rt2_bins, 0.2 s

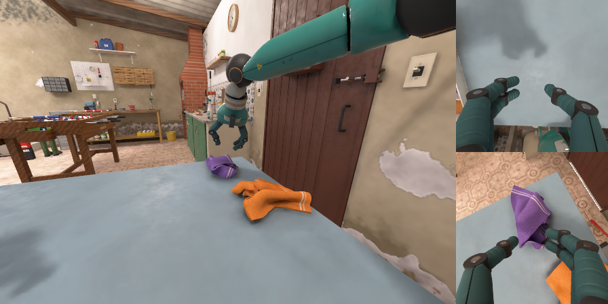R 700 -213 130, 51 -3 -86, -32 -93 -16, 43, tips 0 -30 145, 12 30 146, -12 29 146. L 415 209 141, 0 0 -100, -1 -100 0, 40, tips 0 29 146, 12 -28 146, -12 -28 146. Base. Head -20 17. Camera 196 -32 263, 90 -33 -29, -34 -94 0

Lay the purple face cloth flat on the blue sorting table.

0 126 128 126 139 133 106 180 128 130 128 128 126 128 128 127 128 128 128 128 128 128 128 174 128 128 128 128 128 128 128 128 128 128 128 128 128 128
